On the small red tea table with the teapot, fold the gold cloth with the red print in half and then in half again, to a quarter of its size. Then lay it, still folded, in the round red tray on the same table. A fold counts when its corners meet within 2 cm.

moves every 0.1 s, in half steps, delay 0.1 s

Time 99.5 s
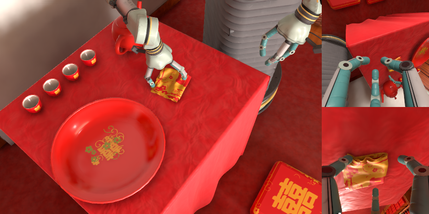C556 R494697416520597513580476555117t500433646i557533646m443533647e451631471 L575669404459590488470474408030t500523647i520488646m480488647e664625439

R500500494
R499500489
R500500485
R500500485
R500500485
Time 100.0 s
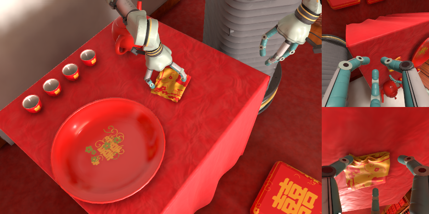C556 R493698414520597513580476555116t500435647i557533646m443533647e451632470 L575669404459590488470474408030t500523647i520488646m480488647e664625439

R500500485t500498500
R498502485
R500502487t500497500
hold
Rt500495500
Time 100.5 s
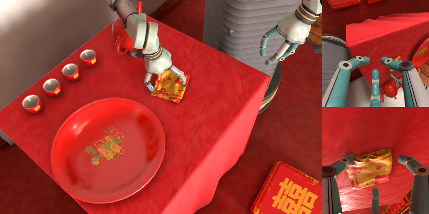C556 R493698411520597513580476555115t500436647i557533646m443533647e453632467 L575669404458590488470474408030t500523647i520488646m480488647e664625439

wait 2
R500488500t500495500
R500476500t500494499
R502464501
R503458503t500505500i496498500m504498500
R500466506498498499500t500515500i489494500m510494500
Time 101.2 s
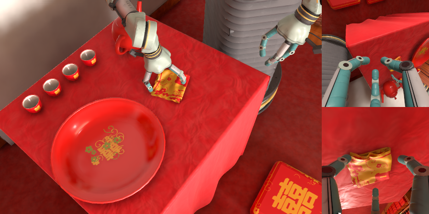C556 R493694410520597513580476555119t500430646i557533646m443533647e453630467 L575670404459590488470474408030t500523647i520488646m480488647e664625439

R498482508496496501500i489494500m510494500
R495494509493496502500t500509500i489494500m510494500
R495498511493496502500t500504500i489494500m510494500
R494496513493496502500t500504500i489494500m510494500
R496496513491496501500t500506500i490494500m510494500
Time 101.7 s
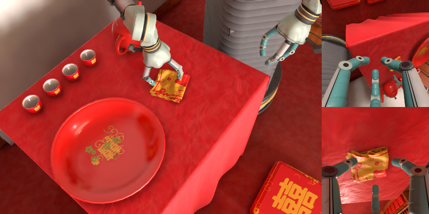C556 R492691412519598511579478558088t500445647i543525646m456526647e451629470 L575669404459590488470474408030t500523647i520488646m480488647e664625439

R496496511491496501500t500508500i490494500m510494500
R496496511491496501500t500512500i490494500m510494500
R496496511491496501500t500512500i490494500m510494500
R495498511491496501500t500512500i490494500m510494500
R495498511491496503500t500512500i490494500m510494500
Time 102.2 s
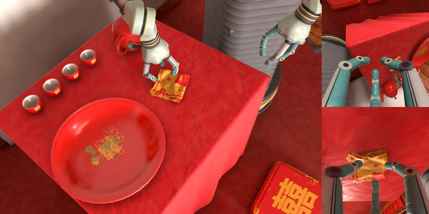C556 R491691414518598505577483562055t500459647i528516647m471517647e449630474 L575669404459590488470474408030t500523647i520488646m480488647e664625439

R495498511493496504500t500512500i491495500m510494500
R496498511493496502500t500512500i495498500m505497500
R497500510493496502500t500509500i499500500
R497502510491496501500t500507497i489494495m511494495
R497504510491496501500t500503500i499499500m502499500
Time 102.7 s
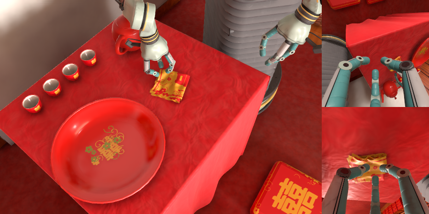C556 R489692416516599499575488565026t500478647i517510647m482510647e447630478 L575670404459590488470474408030t500523647i520488646m480488647e664625439

R497506510t500507498i492495496m508495496
R497510510498498501500t500516493i483490489m517490489
R498516508t500501500i500499500m501500500
R498518506t500494503i509505505m491505505
R501520504t500492504
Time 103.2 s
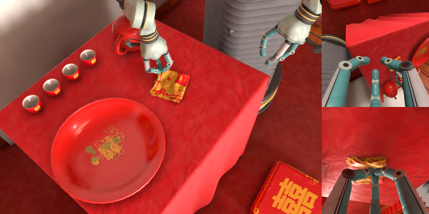C556 R488694417515599496574491567000t500489642i506503641m493503641e446631481 L575670404459590488470474408030t500523647i520488646m480488647e664625439

R501518502
R501520502
R502518501
R501514502
R501508502
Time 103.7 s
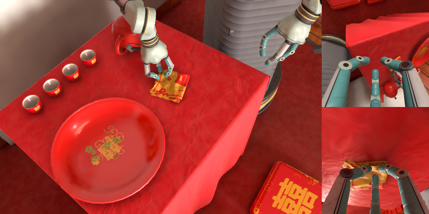C556 R488700417515599496574491567020t500482646i515509646m484509647e446632481 L575670404459590488470474408030t500523647i520488646m480488647e664625439

hold
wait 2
R502498501
R502502501
R502504501i501501500
R501502502t500500501
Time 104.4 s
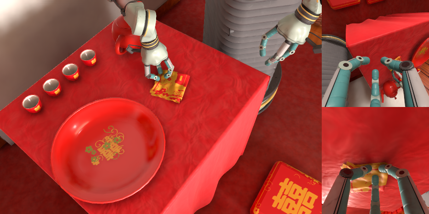C556 R488701417515599496574491567020t500482646i515509646m484509647e446633481 L575669404459590488470474408030t500523647i520488646m480488647e664625439

R502500501
R502500499
R503500497t500496501i504502501m498502500
R504500495t500495501i504502501
R504498495t500491501i507503501m496502500
R504498495t500491501
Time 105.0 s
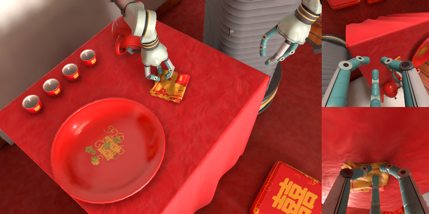C556 R488701416515599496574491567024t500481646i518510646m482510647e446633481 L575669404459590488470474408030t500523647i520488646m480488647e664625439

R502498494t500489500i508504500m495502500
R502500492t500490500i507504500m497502500
R502500492t500489501i509505501m496503500
R504498495m497502500
R504498495t500492501i509505501m495503500
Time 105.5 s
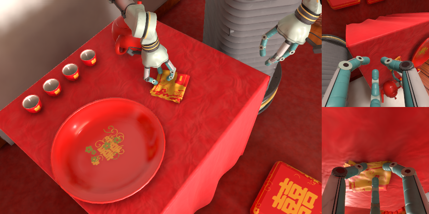C556 R489701414515599496574491567043t500468646i526515646m476514647e447633479 L575670404459590488470474408030t500523647i520488646m480488647e664625439

R504498495
R502500494t500492500i510506500m495503500
R502500494m497502500
R501498496t500493500i510506501m496502500
R504498495t500495500
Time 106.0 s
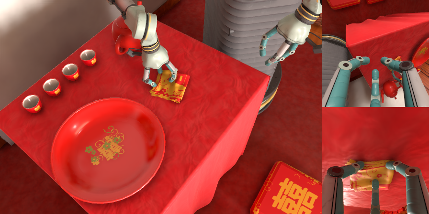C556 R489701413515599496574491567057t500461646i532519646m471517647e447633478 L575670404459590488470474408030t500523647i520488646m480488647e664625439

R504498495t500494500i509505501m496502500
R504500495m497502500
R502500494t500493501i509505501m495503500
R502500494
R501498496t500494500i509505500m495503500
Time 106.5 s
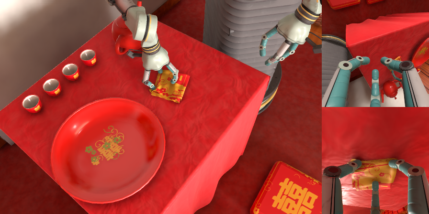C556 R489700411515599496574491567073t500453647i539523646m465520647e448633476 L575669404459590488470474408030t500523647i520488646m480488647e664625439

R503500497m497502500
R503500497498500499500t500495499i509505500m496503500
R504500495t500501500m497502500
R504498495t500501501i508504501m495503500
R504500495
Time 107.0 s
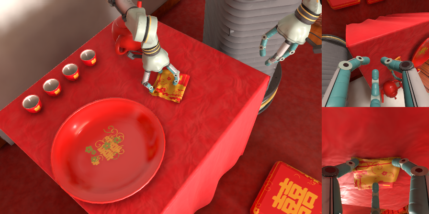C556 R490700409515599496574491567084t500450646i546526646m460524647e449633475 L575669404459590488470474408030t500523647i520488646m480488647e664625439

R501500496t500498500i507504500m495502500
R501500496
R501500496t500494500i507504500m496502500
R503500497t500496500m497502500
R503500497t500495500i507504500m496503500
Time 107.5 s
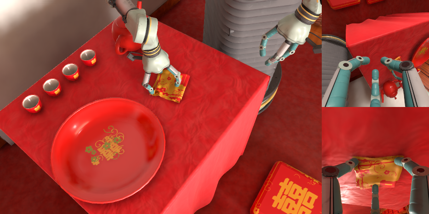C556 R490700408516599496574491567094t500446647i550529646m454526647e449633473 L575670404459590488470474408030t500523647i520488646m480488647e664625439

R503500497
R503500497t500496500i507504500m495503500
Rt500497500
hold
hold
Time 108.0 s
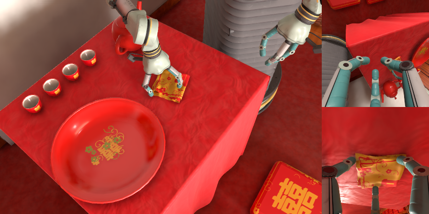C556 R490700407515599496574491567105t500441647i555532647m449530647e450633472 L575670404459590488470474408030t500523647i520488646m480488647e664625439

Ri503501500
Ri502501500
hold
Rt500501500i501500500m501499500
Rt500507500i492495501m508495500
Rt500513500i484491501m516491500
R501492502t500509500i486492501m512493500
R500482500t500499500i495497500m501500500
R500468500t500488500i507504499m488507500
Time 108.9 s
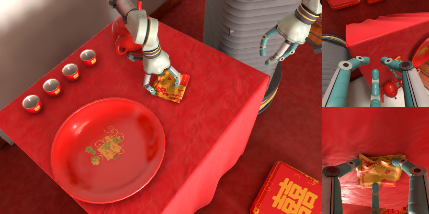C556 R490700407515599496574491567080t500451647i543525648m461522647e450633472 L575669404459590488470474408030t500523647i520488646m480488647e664625439

R501456502t500487500i512506499m485509500
R505456506499498502500t500505499i491495499m510494499
R507470511499492504500t500514500i490494500m509495500
R510484514498486506500t500514500i490494500
R515492519496482507500t500511500i490494500m508495500
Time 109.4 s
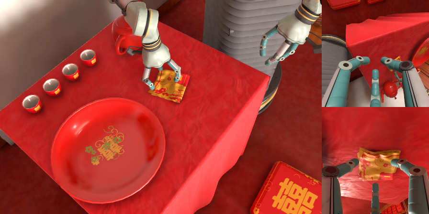C556 R491693408514599496572493569079t500451647i541524647m460523647e450631473 L575669404458590488470474408030t500523647i520488646m480488647e664625439

R516492522495480509500t500511500i490494500m510494500
R520492525495478511500t500512500i489494500m511494500
R518490524496476511500t500506500i496498500m504498500
R520490525496476511500t500513496i483490494m517490494
R518492522497478510500t500504500i497498500m504497500
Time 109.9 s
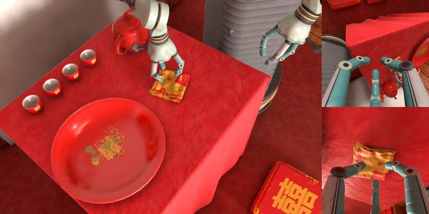C556 R494691412508600494560500580052t500466647i529517647m471517647e449630474 L575669404459590488470474408030t500523647i520488646m480488647e664625439

R517492520495478509500t500508498i491495497m510494497
R515494519495478509500t500517494i481489491m519489490
R513494519495476511500t500498501i503502501m497502501
R515496519496476511500i509505504
R517498520496478511500
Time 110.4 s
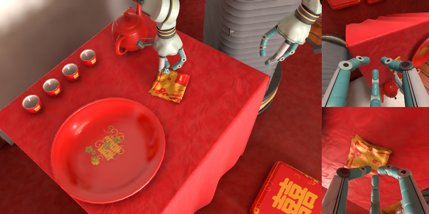C556 R497691416501600491545507589024t500478644i517510643m484509643e449629474 L575670404459590488470474408030t500523647i520488646m480488647e664625439

R515502519497480510500
R510508514498484508500
R505508506496488505500
hold
hold
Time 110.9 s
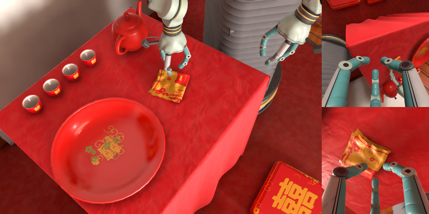C556 R499692419496599489532512594042t500470647i525515646m475514646e450629473 L575670404459590488470474408030t500523647i520488646m480488647e664625439

hold
R501512502
R502526501502500501500
R502536501
R502534499
R502522501
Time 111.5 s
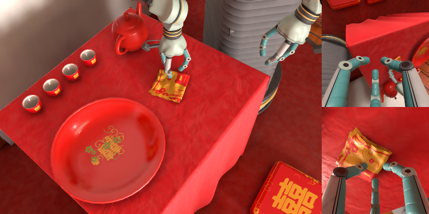C556 R499697418496599490532511594043t500470647i525515647m475514646e450631472 L575670404459590488470474408030t500523647i520488646m480488647e664625439

R501508502
hold
hold
R501500502
R502504501
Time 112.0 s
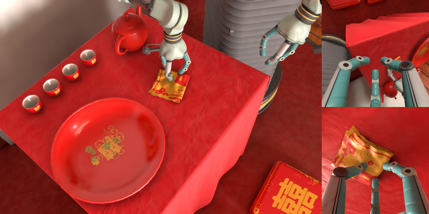C556 R499699418496599489532511594043t500470647i525515646m475514646e450632472 L575669404459590488470474408030t500523647i520488646m480488647e664625439

R502506501
R502506501
hold
R500500500
R499500498t500503499i497498499m503498499
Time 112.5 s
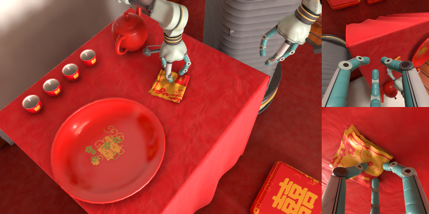C556 R499701418496599489532511594042t500470647i525514646m475514646e450632472 L575670404459590488470474408030t500523647i520488646m480488647e664625439

R497500495t500510496i487493495m513493495
R498500493t500501500i499499500m501499500
R498498493t500508498i489494496m511494496
R500498494t500518493i478488488m521488488
R499500496t500528485i469482477m531482477
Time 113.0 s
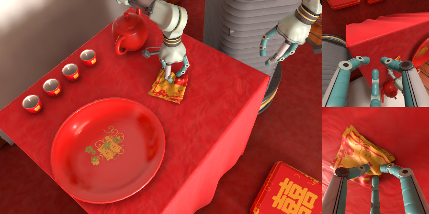C556 R498701417496599489532511594012t500483643i511506641m489506641e451632471 L575670404459590488470474408030t500523647i520488646m480488647e664625439

R499502496t500522488i476486482m524486482
R499502496t500518490i479489485m521489485
R499502496m521489486
R500502494t500518489i478489485m522489484
R498504493t500520488i476489484m523488483
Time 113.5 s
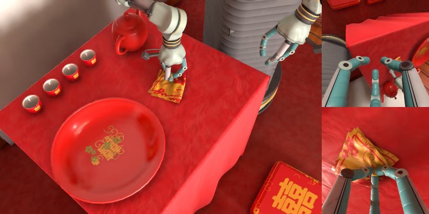C556 R498702415496599489532511594003t500488642i508502639m493503639e451633471 L575669404459590488470474408030t500523647i520488646m480488647e664625439

R498502493i476488483m524488483
R497502495t500521487i475488482
R498502493m525487481
Rt500521486
R499502496500500500500i474487480
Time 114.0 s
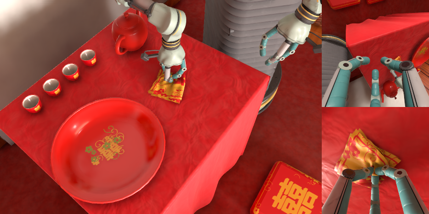C556 R498702414496599489532511594002t500489643i508503641m493503641e451633470 L575669404458590488470474408030t500523647i520488646m480488647e664625439

hold
Rm525486480
R500500500t500521486
hold
R500502500
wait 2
R499486498498500501500
R498474493493500502500
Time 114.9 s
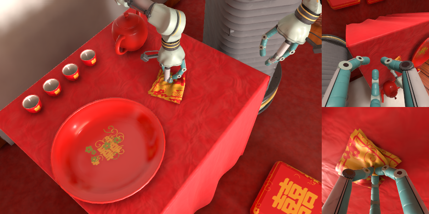C556 R497702414497599490532511594002t500489643i508503641m493503641e451633470 L575669404458590488470474408030t500523647i520488646m480488647e664625439

R496452486488500505500
R495436484484502505500
R493422481481502507500
R494422479479504508500
R494424477478508510500
